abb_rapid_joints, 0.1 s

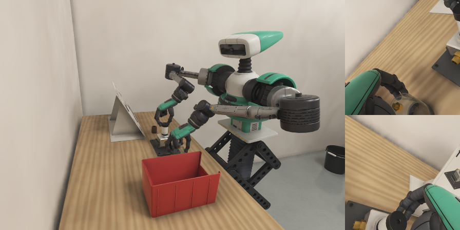R joints 103 39 -97 128 58 -95 105, 428 -74 130, -1 0 -100, 96 -29 -1, 21, tips 4 29 122, 23 67 125, 6 63 123, -10 43 56, -22 42 51. L joints 107 60 -112 134 50 -62 72, 423 119 81, -1 0 -100, -97 26 1, 47, tips 15 -13 124, 24 -74 126, 7 -75 125, -10 -43 56, -22 -42 51. Torso joints 258. Base. Camera 719 833 511, -32 -89 -33, -94 33 4
T_ROB_R: MoveAbsJ [103.3,39.1,-96.7,127.7,57.5,-94.7,104.9], vmax, fine, tool0;
T_ROB_R: g_MoveTo 20.9;
T_ROB_R: Set_thumb [4.3,29.5,122.4];
T_ROB_R: Set_index [22.6,67.5,125.0];
T_ROB_R: Set_middle [5.9,63.3,122.9];
T_ROB_R: Set_ring [-10.3,43.2,56.0];
T_ROB_R: Set_little [-21.9,41.5,51.0];
T_ROB_L: MoveAbsJ [107.4,60.2,-111.6,134.4,50.2,-61.8,71.6], vmax, fine, tool0;
T_ROB_L: g_MoveTo 46.9;
T_ROB_L: Set_thumb [15.4,-12.9,124.5];
T_ROB_L: Set_index [23.8,-74.3,125.6];
T_ROB_L: Set_middle [6.9,-75.4,125.2];
T_ROB_L: Set_ring [-9.8,-42.9,55.6];
T_ROB_L: Set_little [-22.0,-42.1,50.7];
Set_torso [258.2];
Set_base [0.0,0.0,0.0];

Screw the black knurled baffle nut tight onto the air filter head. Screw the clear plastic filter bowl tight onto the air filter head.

T_ROB_R: MoveAbsJ [103.2,38.8,-96.7,127.6,57.5,-94.7,105.0], vmax, fine, tool0;
T_ROB_R: g_MoveTo 5.7;
T_ROB_R: Set_thumb [22.8,40.4,120.4];
T_ROB_R: Set_index [21.2,58.6,123.0];
T_ROB_R: Set_middle [6.0,62.6,122.4];
T_ROB_R: Set_ring [-10.7,42.7,55.5];
T_ROB_R: Set_little [-21.5,41.5,51.0];
T_ROB_L: MoveAbsJ [107.4,60.6,-111.7,134.5,50.1,-61.5,71.4], vmax, fine, tool0;
T_ROB_L: g_MoveTo 31.8;
T_ROB_L: Set_thumb [16.9,-33.0,121.4];
T_ROB_L: Set_index [22.6,-65.9,124.2];
T_ROB_L: Set_middle [6.4,-64.7,123.0];
T_ROB_L: Set_ring [-9.9,-42.2,56.0];
T_ROB_L: Set_little [-21.7,-42.2,50.8];
Set_base [0.1,0.0,0.0];
